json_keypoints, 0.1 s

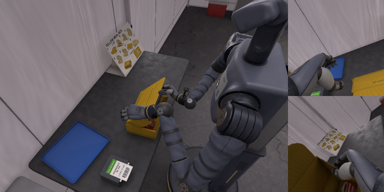R 441 -194 901, 96 26 -8, 26 -97 -2, 0, tips 15 38 125, 21 53 126, 4 53 126, -13 52 121, -27 49 109. L 496 109 989, 40 -14 -91, -91 -20 -36, 56, tips 15 -11 124, 21 -82 125, 4 -82 125, -13 -83 121, -27 -85 109. Base. Camera 218 621 1759, 25 -63 -73, -94 -34 -3
{"right": {"points": [325.5, -225.1, 910.6, 438.3, -184.1, 900.9, 443.5, -203.4, 900.4], "thumb": [14.8, 38.4, 124.7], "index": [20.6, 52.8, 125.8], "middle": [3.8, 52.8, 125.8], "ring": [-12.7, 51.8, 120.9], "little": [-27.3, 49.3, 109.3]}, "left": {"points": [449.0, 125.8, 1097.6, 461.9, 100.8, 974.9, 531.0, 116.3, 1002.6], "thumb": [15.2, -11.3, 124.3], "index": [21.0, -82.3, 125.3], "middle": [3.6, -82.4, 125.4], "ring": [-12.6, -82.9, 121.4], "little": [-27.1, -84.8, 108.9]}, "base": [0.0, 0.0, 0.000]}

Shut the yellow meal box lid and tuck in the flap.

{"right": {"points": [325.9, -225.2, 910.1, 438.6, -184.0, 900.3, 443.8, -203.3, 899.7], "thumb": [14.3, 48.3, 121.6], "index": [20.9, 46.3, 123.6], "middle": [4.1, 48.5, 123.8], "ring": [-12.5, 51.4, 121.3]}, "left": {"points": [457.3, 83.7, 1119.5, 462.6, 70.9, 994.4, 533.8, 79.7, 1019.6], "thumb": [15.3, -11.3, 124.2], "middle": [4.1, -82.5, 125.0], "ring": [-12.6, -83.1, 121.4], "little": [-27.1, -85.0, 108.9]}, "base": [-0.1, 0.0, 0.000]}
